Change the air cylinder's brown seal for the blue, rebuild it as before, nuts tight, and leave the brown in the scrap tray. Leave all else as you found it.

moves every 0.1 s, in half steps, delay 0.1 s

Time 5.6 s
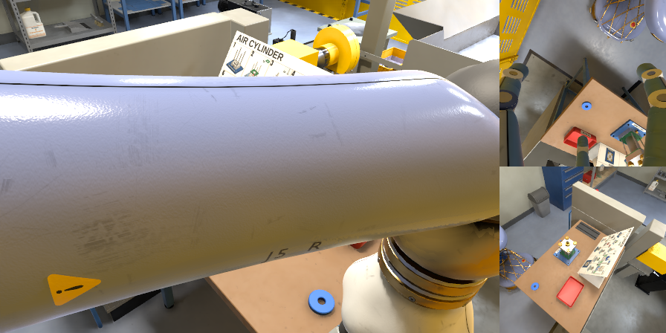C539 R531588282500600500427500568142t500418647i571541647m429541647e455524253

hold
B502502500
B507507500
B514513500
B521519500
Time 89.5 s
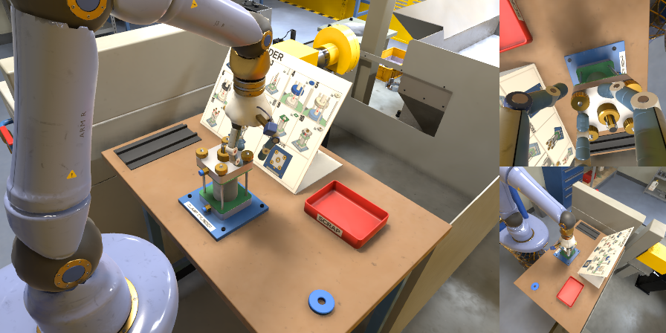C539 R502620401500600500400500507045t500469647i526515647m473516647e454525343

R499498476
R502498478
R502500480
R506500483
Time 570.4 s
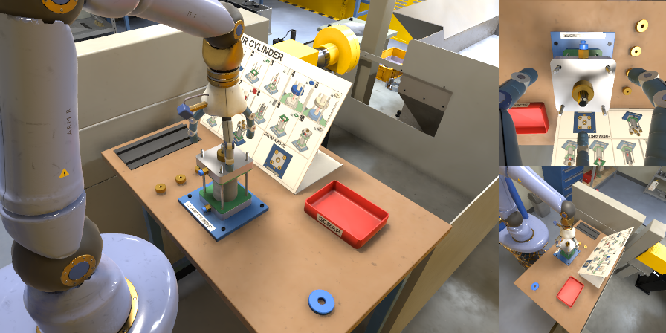C539 R490618405500600500481500598125t500429647i561535646m439535647e449524342

R500510498
R500512498
R500512500
R500510502
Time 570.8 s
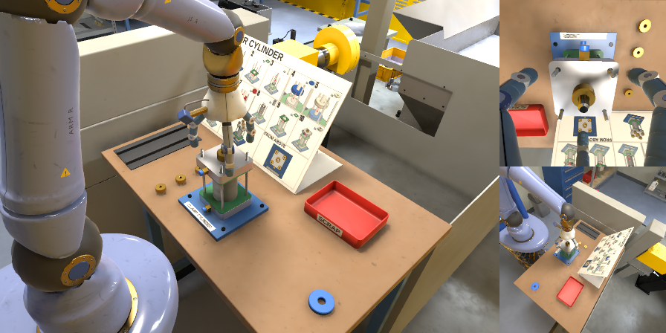C539 R490620405500600500481500598125t500429647i561535646m439535647e450524343

R500510500
R500510500
R500510500
R500510500
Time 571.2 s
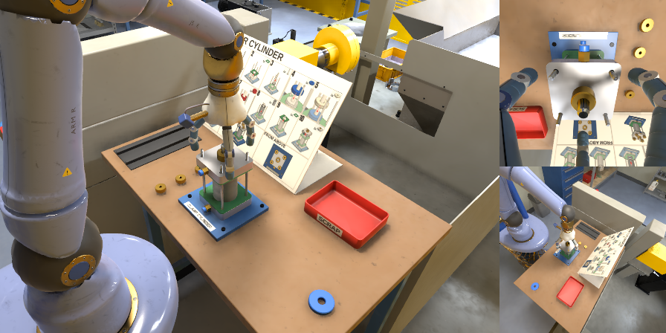C539 R490623405500600500481500598125t500429647i561535646m439535647e451525344

R500510500
R500510500
R500510500
R500510500
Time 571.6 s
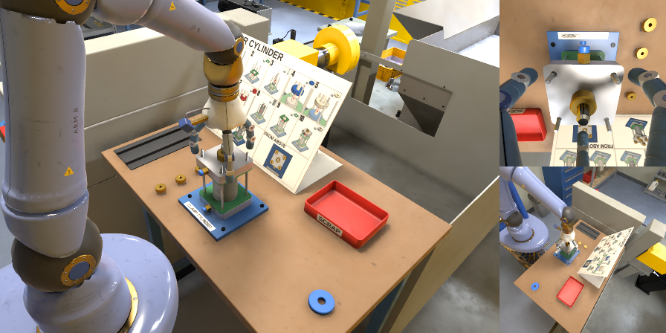C539 R490625405500600500481500598125t500429647i561535646m439535647e451525345

R500506500
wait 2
Rt500505500i496497500m503498500
Rt500511500i491495500m508495500
Rt500511500i489494501m509494500
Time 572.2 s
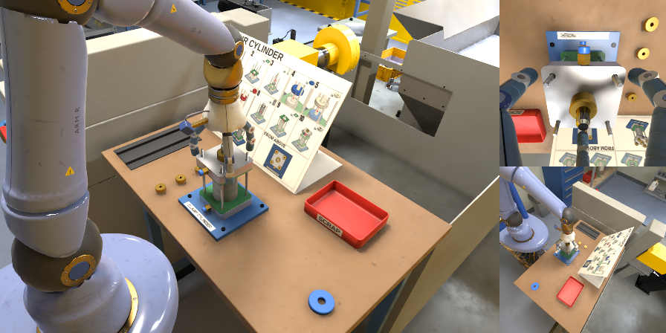C539 R490626405500600500481500598120t500432647i559534646m441534647e452525345

Rt500508500i489494501m510495500
Rt500505500i489494500m510495500
Rt500505500m508495500
Rt500507500i502499500m504498500
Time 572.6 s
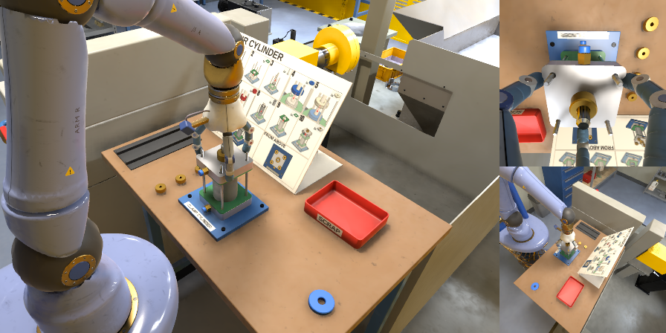C539 R491626405500600500481500598099t500441647i549531647m453528647e452525345

Rt500505500i504499500m503498500
Rt500503500i491492500m507496499
Rt500510500i480486499m516491498
Rt500518499i471482496m523486495
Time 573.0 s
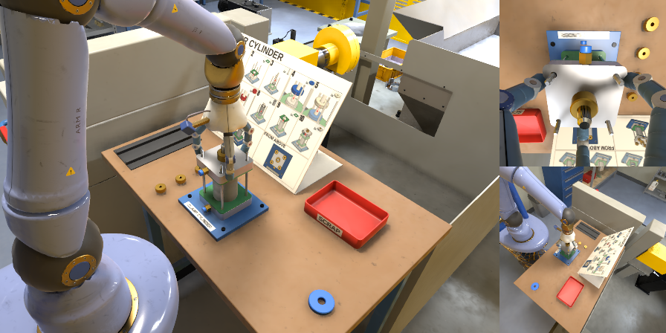C539 R491626405500600500481500598094t500443647i550531646m458525646e452525345

Rt500519498i473482496m522488495
Rt500519498i475480495m519490495
Rt500519498i476478495m519490495
Ri478478496m518490496
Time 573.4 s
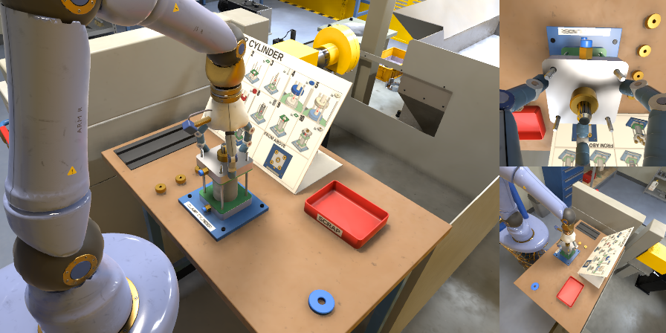C539 R492626406501600501479500598084t500446646i542534646m464521646e452525345

Rt500516499i481478497m514492497
Rt500514499i485480498m508495499
Rt500511499i488480498
R496498498500500500500t500511499i490482499m504497499
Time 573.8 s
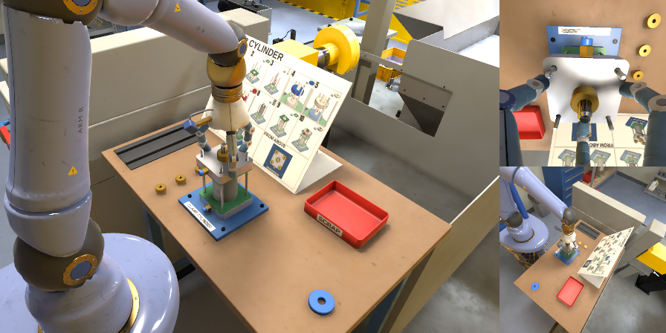C539 R492626406501600501479500598084t500446647i541536646m465521646e452525345

Ri488481499m509495498
hold
Rm508496499
Rt500511500i488483499m503499500
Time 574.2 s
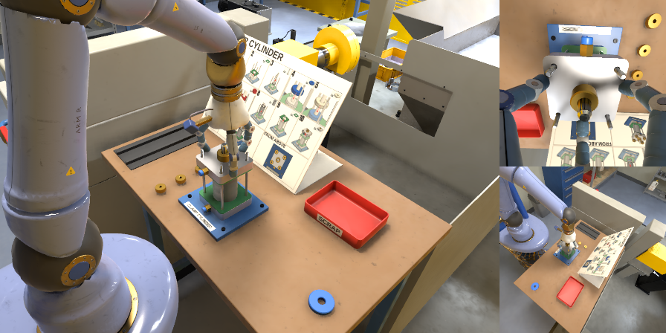C539 R493625407501600501478499597083t500446646i543535646m467519645e452525345

Ri486483499m506497500
Ri488483499m501499501
Rt500509499
R500518500t500504500i493493500m502499500
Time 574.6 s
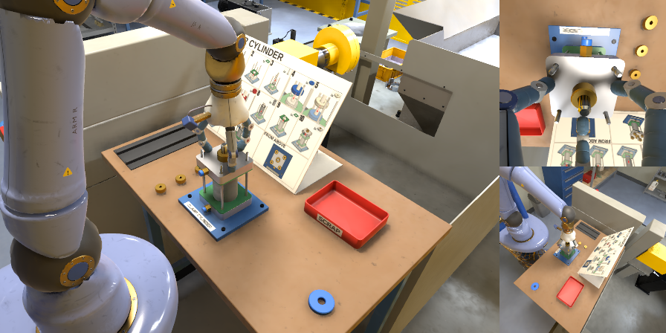C539 R492623406501600501478499598066t500454646i534522645m469518645e451525345

Rt500498501i503499502m494503502
Rt500488502i514507503m485509502
Rt500486501i518510502m481511501
Rt500489500i515509501m485509500
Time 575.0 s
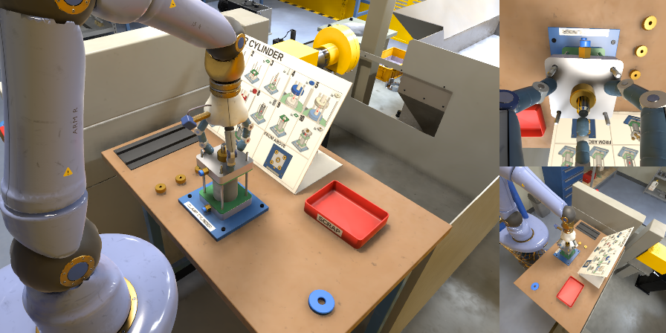C539 R491623406500600500479500598079t500450646i540523646m460523647e452525345

hold
Ri502501501m497502500
Rt500501501
hold
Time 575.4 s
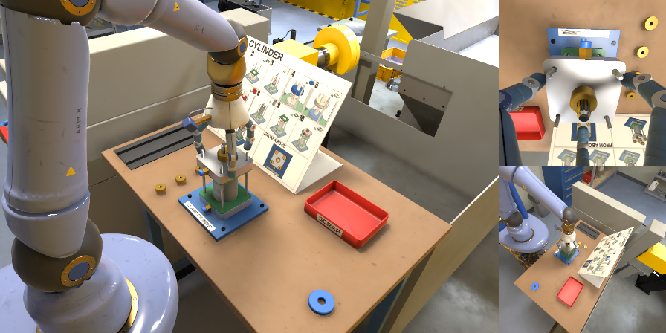C539 R492625406500600500479500598104t500440646i553532646m449529647e452525345

Ri497497500
Ri499498500m501499500
Rt500506500i495496500m506497500
Rt500509500i490493501m510494500
hold
